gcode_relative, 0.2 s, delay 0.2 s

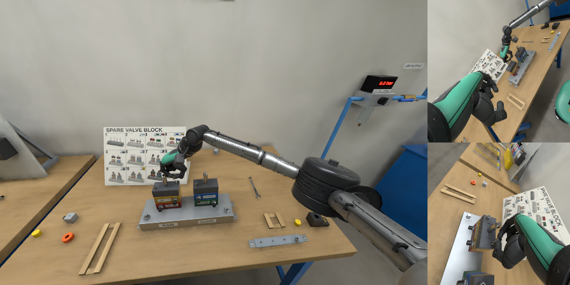R 547 89 187, 0 -1 -100, 37 93 -1, 1, tips 17 35 106, 19 55 108, 7 45 62, -10 43 56, -22 42 51. L 270 328 446, 0 0 -100, -86 51 0, 12, tips 17 -28 106, 17 -67 108, 6 -44 74, -10 -40 66, -21 -39 59. Base. Camera 115 -10 600, 85 -10 -52, -11 -99 1

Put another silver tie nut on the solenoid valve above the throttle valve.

T1 G91 G1 X1.7 Y-1.8 Z-6.0 A2.1 B-0.2 C-0.9 S0.0
T2 G91 G1 X0.0 Y0.0 Z0.0 A0.0 B0.0 C0.0 S12.3
